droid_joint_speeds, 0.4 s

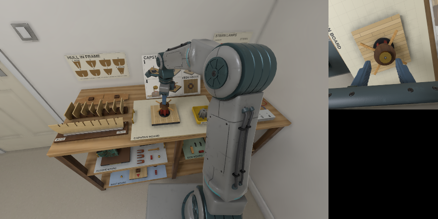R joints 1 20 22 96 -8 62 121, 546 142 157, 5 2 -100, 99 -14 5, 50. Torso joints 379. Camera 6 150 613, 71 -1 -71, -1 -100 0

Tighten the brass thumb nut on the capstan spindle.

[0.08, -1.01, -0.18, 1.29, 0.65, -1.47, 1.18, 0.54, 0.000]
